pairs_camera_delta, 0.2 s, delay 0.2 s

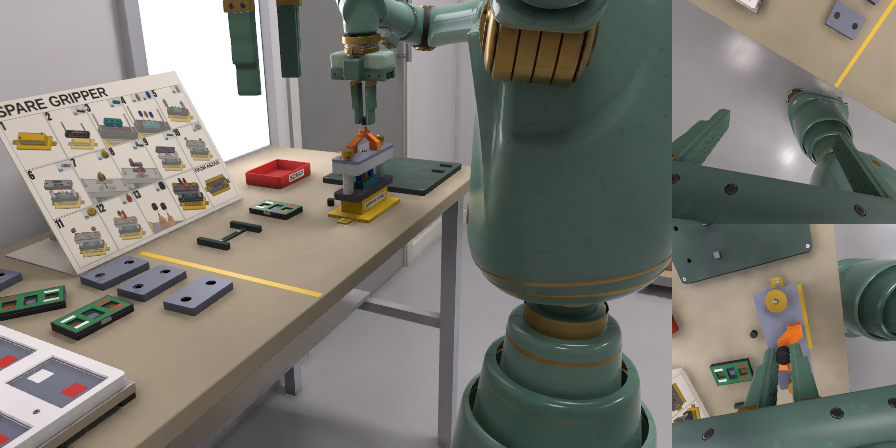R 55 -202 1181, 6 92 38, 86 15 -49, 14. L -65 -152 626, 4 93 35, 25 -35 90, 110. Base. Camera 400, -4 -93 -35

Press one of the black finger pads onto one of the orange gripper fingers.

R: position x=+1 y=+7 z=+2 grip=-6 | L: position x=+0 y=+0 z=+0 | base forward=+0 left=+0 turn_left=+0.0
